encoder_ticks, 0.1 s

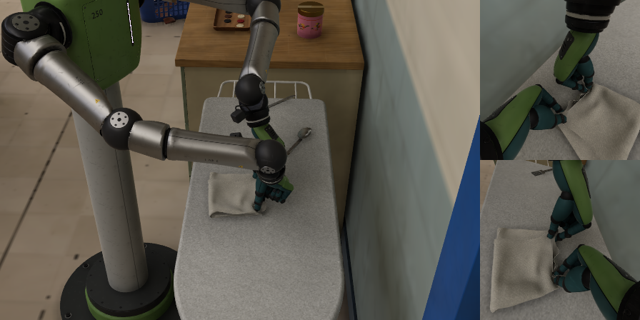R joints 71 11 -67 38 88 -87 -58, 630 -99 897, -24 -26 -94, 5 96 -27, 0, tips 12 40 125, 17 51 126, 6 45 62, -10 43 56, -22 42 51. L joints 83 19 -101 86 63 -62 89, 582 -23 915, -22 -26 -94, -96 -12 26, 0, tips 14 -41 126, 16 -54 126, 6 -46 63, -10 -43 56, -22 -42 51. Camera 1206 -1059 1924, -43 65 -62, 84 54 -1
2853,2170,1287,2485,3044,1062,1387,0,12,40,125,17,51,126,6,45,62,-10,43,56,-22,42,51,2998,2264,903,3026,2766,1346,3060,0,14,-41,126,16,-54,126,6,-46,63,-10,-43,56,-22,-42,51

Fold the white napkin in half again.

2851,2171,1287,2485,3043,1064,1387,0,17,60,117,21,31,117,6,45,63,-11,42,56,-21,41,51,2996,2265,902,3026,2765,1346,3059,0,17,-64,117,20,-31,116,7,-46,62,-10,-43,57,-22,-42,51
